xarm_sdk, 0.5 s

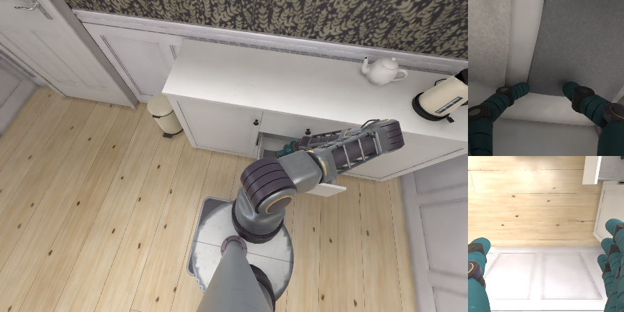R 702 116 1180, 0 0 -100, 0 100 0, 202, tips 0 -119 232, 37 116 235, 0 116 235, -37 116 235. L 245 673 393, -12 18 -98, -96 -26 7, 60, tips 0 45 232, 37 -164 206, 0 -43 234, -37 -164 206. Camera -35 60 1738, -8 36 -93, 98 19 0
right.set_servo_cartesian([701.9, 116.4, 1180.4, -179.9, -0.1, 180.0])
right.set_gripper_position(850)
right.move_thumb(0.0, -119.0, 232.1)
right.move_index(36.8, 116.4, 234.7)
right.move_middle(0.0, 116.4, 234.7)
right.move_ring(-36.8, 116.4, 234.7)
left.set_servo_cartesian([245.2, 673.3, 393.5, 175.8, 11.9, -75.5])
left.set_gripper_position(252)
left.move_thumb(0.0, 45.5, 231.8)
left.move_index(36.8, -164.5, 206.2)
left.move_middle(0.0, -42.5, 234.3)
left.move_ring(-36.8, -164.5, 206.2)

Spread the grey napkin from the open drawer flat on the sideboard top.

right.set_servo_cartesian([702.0, 116.2, 1180.3, -179.9, -0.1, 180.0])
left.set_servo_cartesian([227.5, 669.0, 394.0, 175.8, 12.0, -75.5])
left.set_gripper_position(251)
left.move_thumb(0.0, 45.1, 231.7)
left.move_middle(0.0, -42.0, 234.8)
left.move_ring(-36.9, -164.4, 206.3)
